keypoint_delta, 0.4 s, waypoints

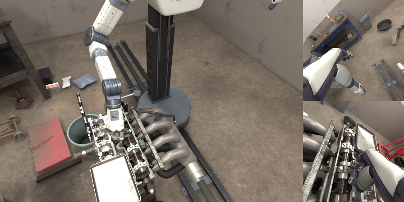R -141 736 475, 1 100 1, 10 1 -99, 0, tips 17 35 106, 19 56 108, 7 44 69, -10 41 61, -21 40 55. L 363 216 508, 0 100 0, -44 0 90, 96, tips 15 12 123, 21 -106 124, 4 -106 125, -13 -107 122, -28 -104 102. Base. Camera 1474, -1 74 68, 100 1 0

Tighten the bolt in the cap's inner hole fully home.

R501501502510500502488500496t501506498i501494497m500501496r500501497l500501498 L501501499 B500500500
